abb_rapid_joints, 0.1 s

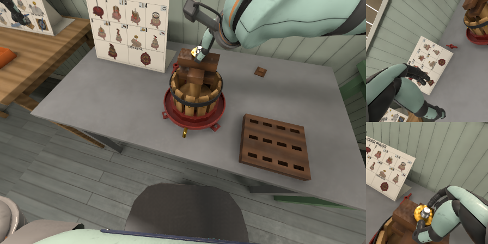R joints 116 57 -79 121 88 -85 143, 515 -8 273, 13 43 -89, 98 -20 5, 21, tips 14 16 91, 14 62 92, 6 38 53. L joints 72 119 -31 114 134 -83 27, 441 385 366, 8 18 -98, -93 38 0, 60, tips 12 -3 105, 20 -76 106, 6 -75 106. Torso joints 166. Base. Camera 184 7 501, 46 5 -88, 7 -100 -2
T_ROB_R: MoveAbsJ [115.9,56.9,-79.1,120.6,87.9,-84.6,142.7], vmax, fine, tool0;
T_ROB_R: g_MoveTo 21.0;
T_ROB_R: Set_thumb [14.4,16.4,90.7];
T_ROB_R: Set_index [13.7,62.4,91.9];
T_ROB_R: Set_middle [5.6,37.6,52.8];
T_ROB_L: MoveAbsJ [72.4,118.7,-31.4,114.5,134.0,-82.8,27.3], vmax, fine, tool0;
T_ROB_L: g_MoveTo 60.5;
T_ROB_L: Set_thumb [12.4,-2.6,104.7];
T_ROB_L: Set_index [20.3,-76.1,105.8];
T_ROB_L: Set_middle [5.6,-75.2,105.6];
Set_torso [166.2];
Set_base [0.0,0.0,0.0];

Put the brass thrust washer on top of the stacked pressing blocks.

T_ROB_R: MoveAbsJ [115.4,56.8,-79.3,120.9,87.1,-84.4,143.0], vmax, fine, tool0;
T_ROB_R: g_MoveTo 5.9;
T_ROB_R: Set_thumb [14.9,26.8,87.3];
T_ROB_R: Set_index [15.4,51.5,87.9];
T_ROB_R: Set_middle [5.6,37.7,52.7];
T_ROB_L: g_MoveTo 60.8;
T_ROB_L: Set_thumb [12.5,-2.0,104.6];
T_ROB_L: Set_index [20.3,-76.3,105.7];
T_ROB_L: Set_middle [5.6,-75.4,105.6];
Set_base [-0.1,0.2,0.0];
